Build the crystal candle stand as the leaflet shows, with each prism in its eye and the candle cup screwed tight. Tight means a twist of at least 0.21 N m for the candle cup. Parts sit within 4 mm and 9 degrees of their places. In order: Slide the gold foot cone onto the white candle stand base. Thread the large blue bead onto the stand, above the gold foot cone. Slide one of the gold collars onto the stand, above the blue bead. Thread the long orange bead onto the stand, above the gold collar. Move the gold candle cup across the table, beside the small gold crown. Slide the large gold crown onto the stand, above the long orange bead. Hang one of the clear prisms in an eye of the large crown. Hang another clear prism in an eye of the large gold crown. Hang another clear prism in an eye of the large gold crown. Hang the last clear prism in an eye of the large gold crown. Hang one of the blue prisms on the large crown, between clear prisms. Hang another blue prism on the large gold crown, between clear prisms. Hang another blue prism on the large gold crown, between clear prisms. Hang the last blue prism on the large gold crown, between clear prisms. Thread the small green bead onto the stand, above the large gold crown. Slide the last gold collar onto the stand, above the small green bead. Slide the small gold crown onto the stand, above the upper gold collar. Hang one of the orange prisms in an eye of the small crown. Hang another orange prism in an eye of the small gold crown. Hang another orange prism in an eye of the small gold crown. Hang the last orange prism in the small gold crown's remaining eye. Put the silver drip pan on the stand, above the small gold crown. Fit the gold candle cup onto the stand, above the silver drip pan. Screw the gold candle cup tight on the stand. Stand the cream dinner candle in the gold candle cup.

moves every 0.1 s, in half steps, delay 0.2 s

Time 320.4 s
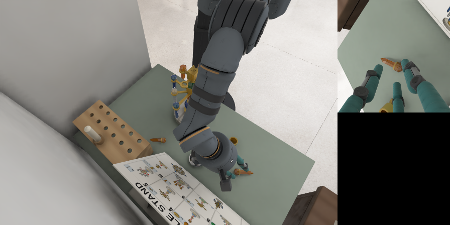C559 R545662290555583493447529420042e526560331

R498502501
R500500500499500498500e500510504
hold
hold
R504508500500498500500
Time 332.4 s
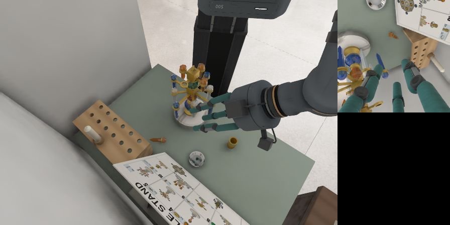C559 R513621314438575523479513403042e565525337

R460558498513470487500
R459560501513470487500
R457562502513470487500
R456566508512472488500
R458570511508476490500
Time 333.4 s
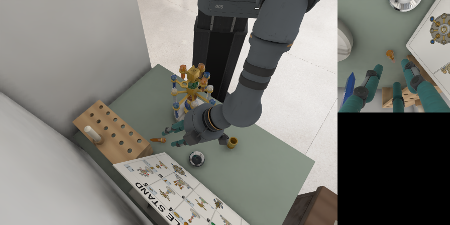C559 R491655317444582514525533409042e543544333

R489524509
R495510503
R498504501
hold
hold
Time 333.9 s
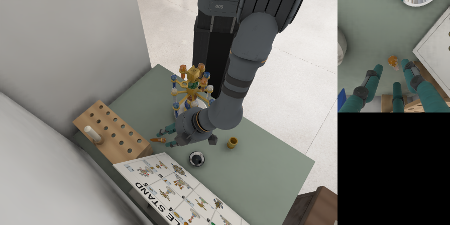C559 R487662319444582514526533409042e540549333

R496506500500498500500
R492512502
R486520504
R483524503
R484524505500498500500
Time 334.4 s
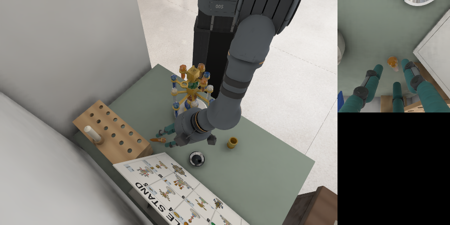C559 R486664320444582513527533410042e539552333

R489518502
R492514502
R494510501
hold
R497502499500500500489
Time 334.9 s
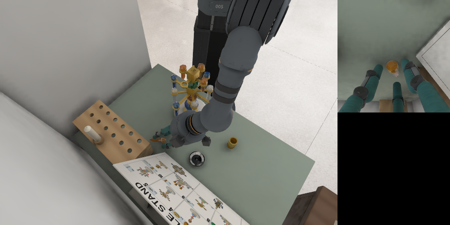C559 R482670320444582513528533410042e536556333

R496502500
R494504501
R494504501
R498502501
R498504501
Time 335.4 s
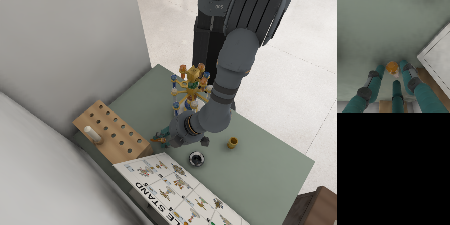C559 R482670321444582513528533410031e536557334

hold
hold
R498502501500500500493
hold
hold
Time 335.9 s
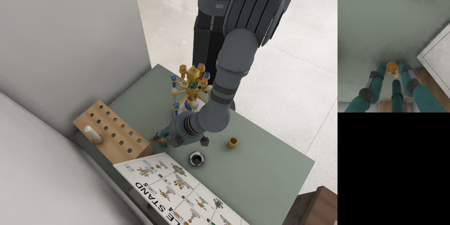C559 R482670321444582512528533410030e536557334

hold
hold
R500502500500500500497
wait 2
R502492499
R504480495
R508466493
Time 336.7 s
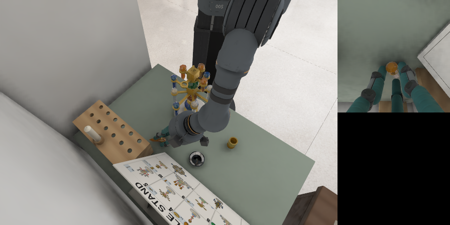C559 R481670321444582513528533410026e536557334

R512456493
R514442489501500497500
R519432484501500495500
R523420484502498492500
R526410485503496489500
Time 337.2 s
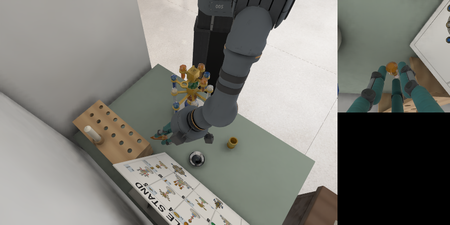C559 R485657318445583512529532410026e539544334

R525406488505496485500
R524406490505496481500
R518410499506494475500
R510412506508490470500
R504420511507490465500
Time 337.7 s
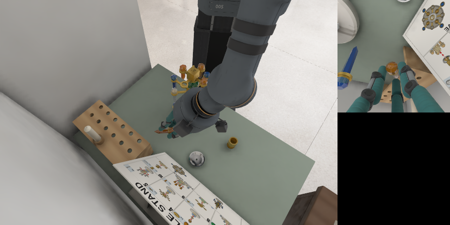C559 R492632315457589512538530413026e539519338

R499428514506490464500
R500436516506488464500
R500438516507488465500
R503444517509488464500
R503452517508490463500
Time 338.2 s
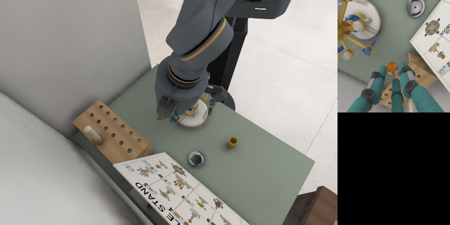C559 R492612319484598515555521419026e528504348

R502462520506490464500
R502470520506488464500
R503476521506488464500
R506480522506490464500
R506486522507490465500
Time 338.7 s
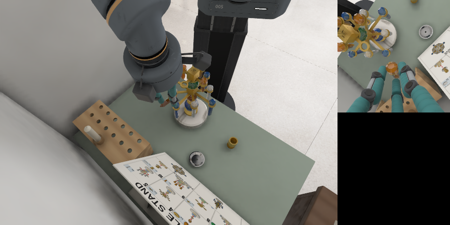C559 R493602324514597521568506427026e514504351

R506488522507488465500
R507488524505488465500
R507490524505490465500
R505490525507490465500
R505492525507488465500
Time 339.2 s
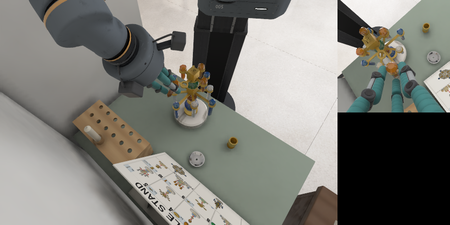C559 R495598330541587529574487434026e500510350

R510494524506488466500
R515496529507490468500
R520502530505492474500
R523510531505494481500
R521512527502496487500
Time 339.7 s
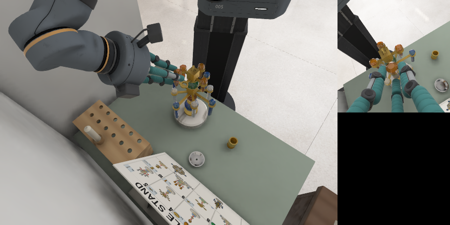C559 R498597337560570539574469441026e489519348

R517510520502498492500
R511506510
hold
hold
hold
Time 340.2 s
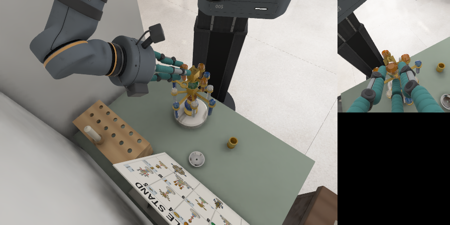C559 R502599342564565541573465442026e488520348

R498506501
R497512499
R499516498
R499516498
R500516500
R502516499
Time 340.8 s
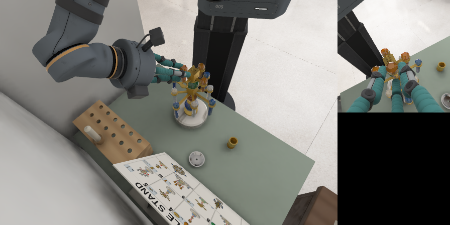C559 R502602341564565541573465442026e487521347

R500518500
R499518498
R499518498
R500516500498498501500
R500514500
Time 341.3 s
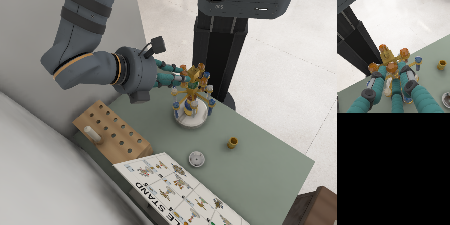C559 R502607341564565541573465442026e487524346

R500514500
hold
hold
hold
R500500500500500500510
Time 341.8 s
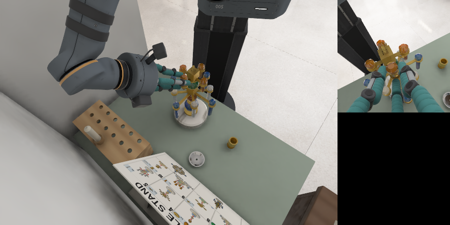C559 R502610341563565541574465442026e486526345

hold
hold
hold
hold
hold
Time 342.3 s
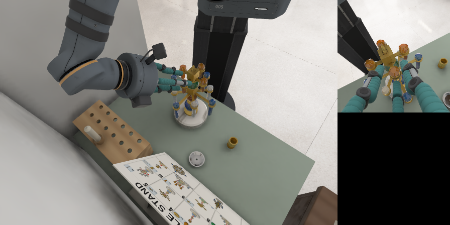C559 R502610341563565541574465442036e486526345

R500498500
R494492497
R489484493
R484474489
R481470488
R482474490
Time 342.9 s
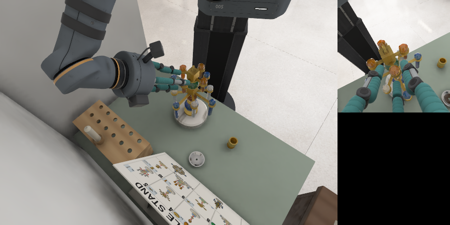C559 R500606340563566541574465442036e486525346

R489480493
R494488497
R499496498
hold
hold
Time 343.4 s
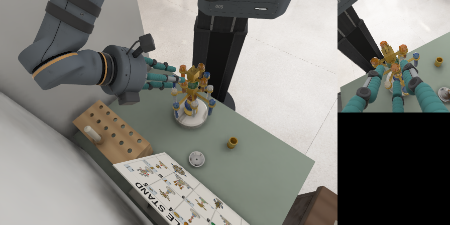C559 R497602338563566541574465443036e484525346

R501500495499502503500
R503500489497506506500
R507498480496508514500
R511498471495512519500
R513496462492514526500
R513496460491516528500
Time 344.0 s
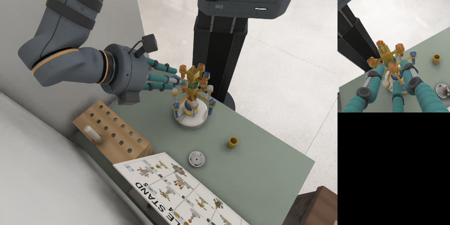C559 R498602335560571537573469440036e489521347

R515496459489518529500
R514498457489518529540
R514502457491518528540
R515508459491516528540
R518518459491516528537
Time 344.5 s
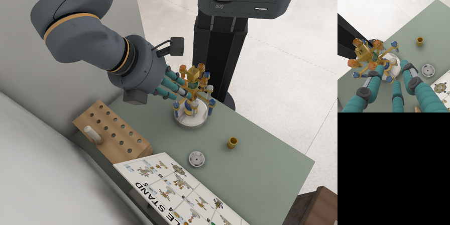C559 R501601324545587522569482430040e503510348

R521528457489518529500e571482495
R524544458489518529500
R529562459492516530500
R531574458491516528500
R530578457490514527500
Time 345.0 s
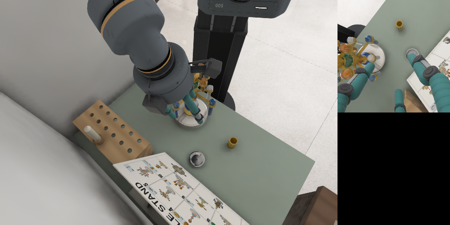C559 R507609313523597509560493420080e521507346

R525582464492512526500
R522586471493510520500
R513590478495508512500
R504592486498504508500
R498590492
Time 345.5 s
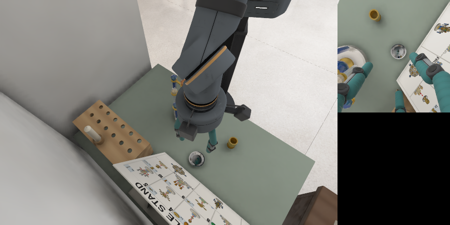C559 R514631303503600501551500414080e531516337

R498584497
R497580499
R496572500
R497554499
R500532500
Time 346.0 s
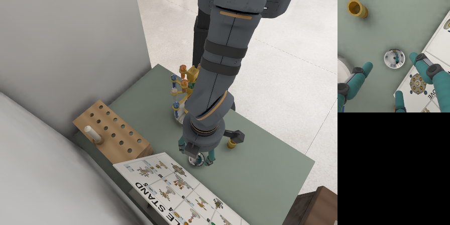C559 R514654301500600501550501413080e528533329

R500514500
R500504500498500501500
hold
hold
R500508500
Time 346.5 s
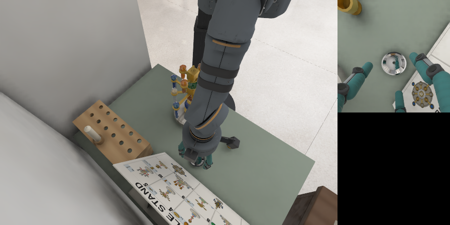C559 R514660301500600500550500413080e528536328

R500516500
R501526502
R503532501
R502530499
R500526500
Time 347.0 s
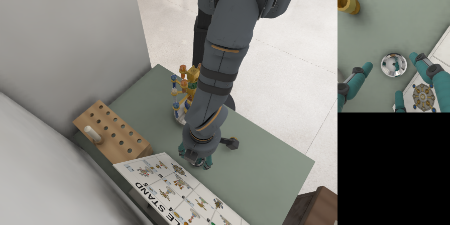C559 R514665302500600501550501413080e527540327

R500520500
R500516500
R500514500
R500514500
hold
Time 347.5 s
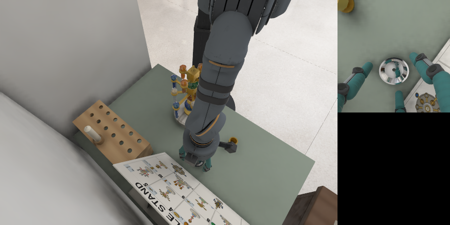C559 R514671301500600501550501413080e527545326

hold
hold
R500500500500500500474
hold
hold
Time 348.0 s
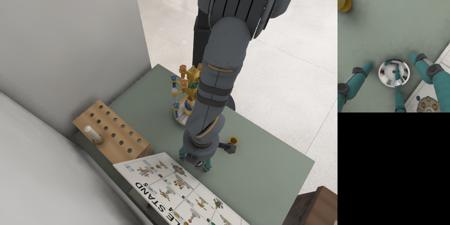C559 R514672301500600500550500413080e527546326

hold
hold
hold
hold
hold
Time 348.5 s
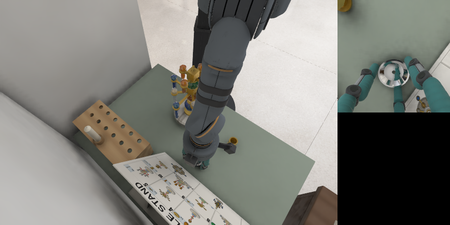C559 R514672301500600500550500413056e527546326

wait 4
R501490502
R501476502
R503460501
R503448501
R501444502
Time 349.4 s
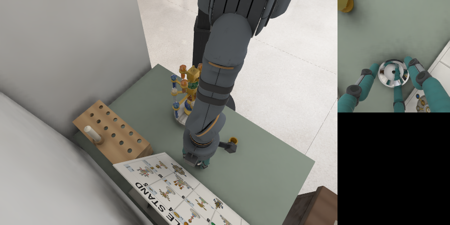C559 R514669301500600500550500413056e527542327

R499442503500498500500
R500436504500494500500
R503428505500488500500
R506418510502480499500
R505410513502472499500
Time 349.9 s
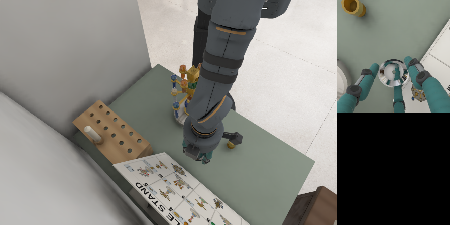C559 R515652302499600499553500415056e530527332

R505408516502468499500
R506406518502466499500
R506402518502464499500
R506402518502462499500
R506408522502462499500
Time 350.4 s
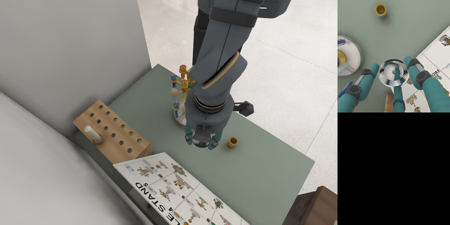C559 R516627306500600499574500433056e534507343

R504414530502464499500
R502426543503464501500
R497436555503464501500
R493450567502464499500e516468563
R487462577503464498500
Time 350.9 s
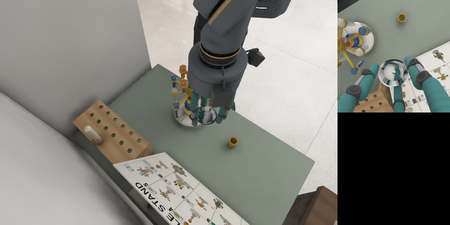C559 R517604315499600499592500462056e539493359

R487470584503466498500
R485474585503468501500
R486480583503472501500
R489486576503476501500
R490496562502486499500
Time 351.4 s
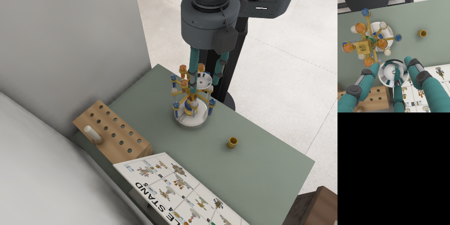C559 R514595336500600499600500492056e543486377

R490506546503494498500
R491512536504498500500
R493514527
R497514515
R501514506
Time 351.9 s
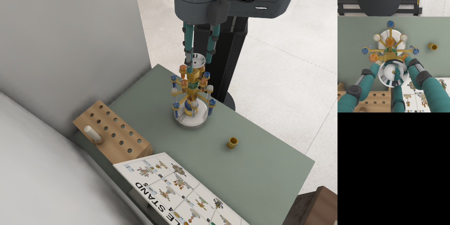C559 R512595349500600500600500502056e544485383

R500508500500500500500
hold
hold
hold
R500504500
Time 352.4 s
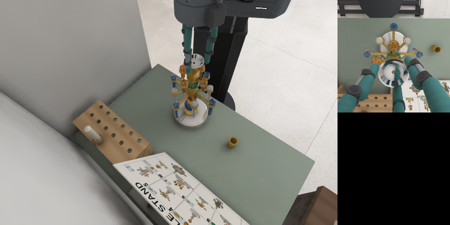C559 R512598351500600500600500502056e543485383

R500508500
R498508501
R498506501
R500506500
R500504500
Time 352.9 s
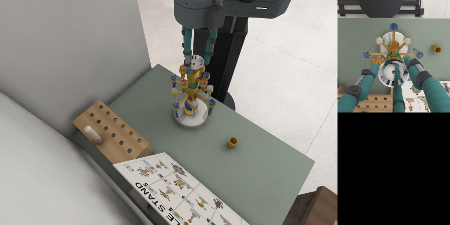C559 R512599351500600500600500502056e542485382

R500504500
R500504500
R500504500
hold
hold
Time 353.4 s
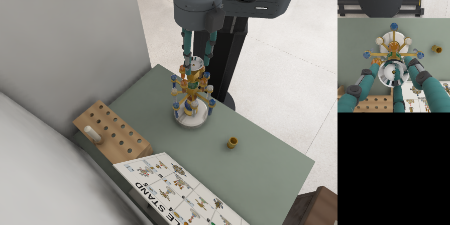C559 R512600351500600500600500501056e542486381

hold
R500502500
R500506500
R500510500
R500510500e503504489
R500510500
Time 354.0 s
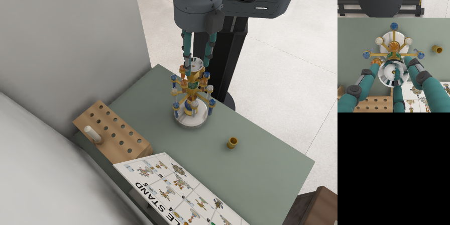C559 R512602351500600500600500502056e541486380

R503508501
R500508500
R500508500
R500506500
hold
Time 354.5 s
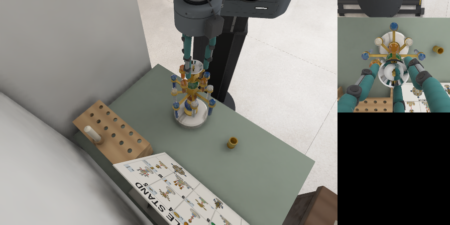C559 R512604351500600500600500501056e541487378

hold
hold
Re508504498
R500502500500500500514
hold
hold
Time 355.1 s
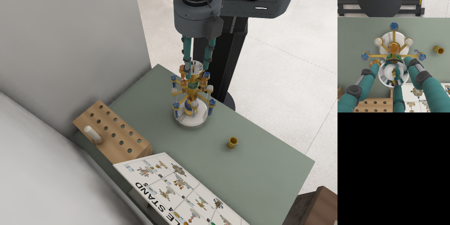C559 R512605351500600500600500502056e541487377

hold
hold
hold
hold
hold
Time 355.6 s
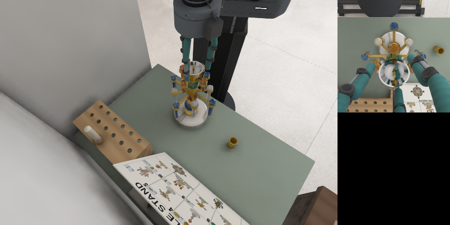C559 R512605351500600500600500501070e541487377

R500496500
R500470500
R502448499
R501452497
R500470500
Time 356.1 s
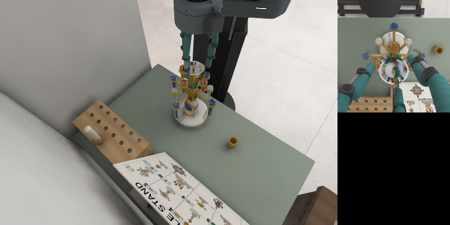C559 R512599351500600500600500501070e545486381

R497486499
hold
R500500500
hold
R502500499
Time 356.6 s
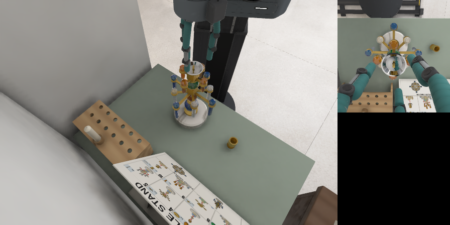C559 R512595351500600500600500501070e547486383

R508500493500498500500
R517500485500494500500
R533498469500488500500
R550498454500484500500
R562506443500478500500
R564518439500472500500
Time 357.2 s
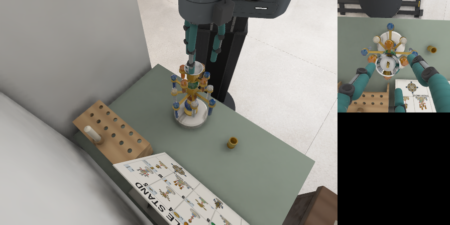C559 R517595346500600500600500508070e549486381

R561534438499470498500
R556548441497470499500
R553554444497470499500
R552556446497468499488
R550560447497470499500
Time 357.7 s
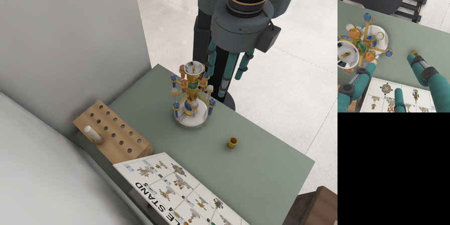C559 R533603330500600501594500533070e552490367

R547566449497472499500
R539574456497478499500
R531580466497482499500
R519584477497488499500
R512584488497494499500
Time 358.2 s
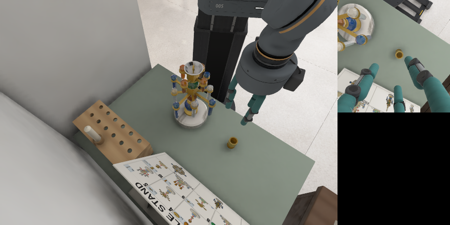C559 R545621317500600501583500555058e554501348

R504584495
R501584497e493562457
R499580498e495564464
R499570498
R500552500
